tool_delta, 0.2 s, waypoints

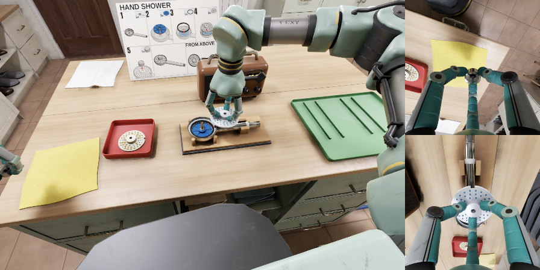R 67 418 438, 0 100 0, -36 0 -93, 27, tips 0 -21 147, 21 12 147, -17 10 146. L -446 392 227, 0 100 0, -54 0 -84, 24, tips 0 20 147, 17 -9 146, -18 -10 147. Base. Head -15 50. Camera 532, 0 77 64, 100 0 0

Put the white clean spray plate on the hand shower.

R465515507500500500485t501510496i486491493m509494495 L500500500500500500485t500490496i490507495m511508495 E500500
